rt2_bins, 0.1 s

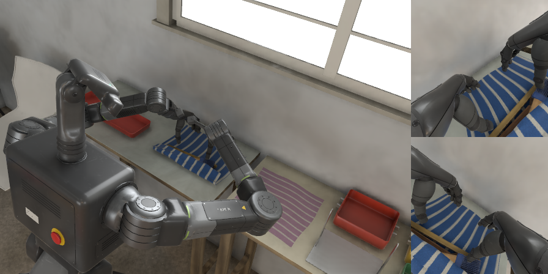R 583 -80 831, 0 20 -98, 99 15 4, 75, tips 15 6 127, 21 93 128, 4 100 126, -12 99 122, -28 99 105. L 595 45 826, 0 -21 -98, -98 19 -3, 85, tips 15 2 124, 21 -97 126, 4 -99 125, -13 -97 122, -28 -97 106. Base. Camera -319 -608 1757, 65 41 -64, 58 -81 7

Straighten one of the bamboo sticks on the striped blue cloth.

0 125 128 132 128 128 128 55 127 102 127 128 142 126 128 135 127 128 131 128 128 130 127 126 129 133 128 128 128 41 128 131 127 128 128 128 128 128 128 128 128 128 128 128 128 128 128 128
